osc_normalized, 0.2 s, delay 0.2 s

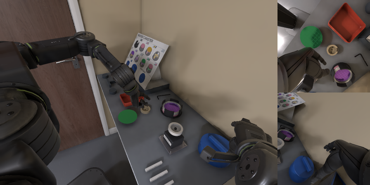R 453 -452 1041, 41 10 -91, 88 20 42, 81, tips 13 -10 103, 18 89 104, 3 90 105, -11 90 102, -24 88 86. L 485 -103 958, 81 -37 -46, 42 -19 89, 6, tips 12 -26 104, 13 -53 106, 5 -36 62, -8 -33 54, -17 -32 49. Base. Camera 131 -421 1352, 56 59 -58, 72 -69 -1

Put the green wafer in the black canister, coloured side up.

[0.000, 0.000, 0.000, 0.000, 0.000, 0.000, -1.00, 0.000, 0.000, 0.000, 0.000, 0.000, 0.000, 0.000, 0.000, 0.000, 0.000, 0.000, 0.000, 0.000, 0.000, 0.000, -0.255, 0.133, -0.004, -0.001, 0.005, 0.047, 0.85, 0.000, 0.000, 0.000, 0.000, 0.000, 0.000, 0.000, 0.000, 0.000, 0.000, 0.000, 0.000, -0.001, -0.006, 0.005, 0.000, 0.000, 0.000]
